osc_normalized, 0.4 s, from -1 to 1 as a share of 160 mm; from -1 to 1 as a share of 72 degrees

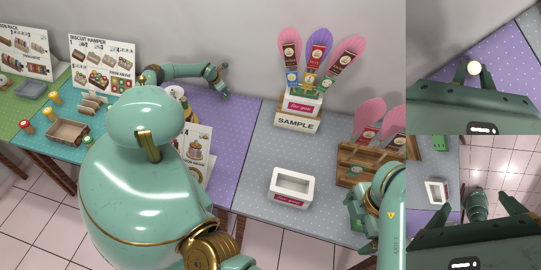R 412 -371 378, 0 0 -100, -58 -82 0, 110. L 646 473 53, 49 -8 -87, -16 -99 0, 30. Base. Camera 16 -371 1049, 29 53 -79, 83 -55 -6

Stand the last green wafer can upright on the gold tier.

[0.000, 0.000, 0.000, 0.000, 0.000, 0.000, -1.00, -0.226, 0.029, 0.271, 0.001, -0.001, -0.006, 0.63, 0.000, 0.000, 0.000]
